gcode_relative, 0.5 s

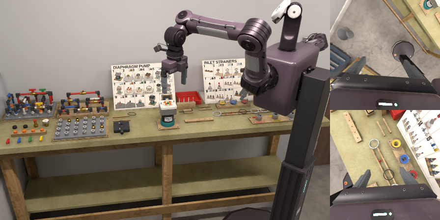R 408 -317 135, 37 20 -91, 49 -87 0, 84. L 315 468 496, 0 0 -100, 0 -100 0, 110. Base. Camera -479 1409 1064, 58 -65 -49, -74 -67 0

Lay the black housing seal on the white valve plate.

T1 G91 G1 X-0.8 Y-1.0 Z0.0
T2 G91 G1 X-1.4 Y-1.2 Z0.7
M100 (base) -101.2 -113.6 8.5
